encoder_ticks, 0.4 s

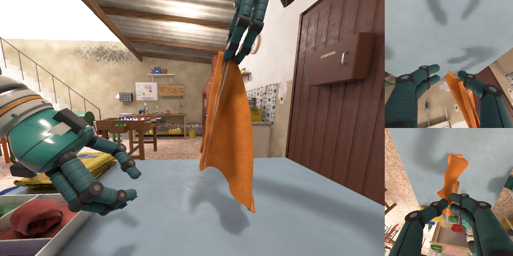R joints 109 57 -61 90 -73 94 59, 486 -99 378, 16 24 -96, -99 -3 -17, 0, tips 0 -9 144, 12 8 145, -12 8 146. L joints 83 77 -82 126 -88 31 61, 417 92 151, 23 -65 -72, 96 5 27, 34, tips 0 26 146, 12 -25 147, -12 -25 146. Torso joints 480. Base. Head -3 9. Camera 201 -5 275, 99 -5 -15, -5 -100 0
3283,2697,1357,3069,1223,3120,2717,0,0,-9,144,12,8,145,-12,8,146,2988,2926,1120,3479,1045,2399,2738,34,0,26,146,12,-25,147,-12,-25,146,480,0,0,2048,2015,2145

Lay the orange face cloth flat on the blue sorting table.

3281,2713,1343,3077,1240,3088,2845,0,0,-3,141,12,3,143,-12,3,143,2943,2922,1125,3501,944,2318,2937,34,0,26,146,12,-25,147,-12,-25,147,482,0,0,2048,2014,2145
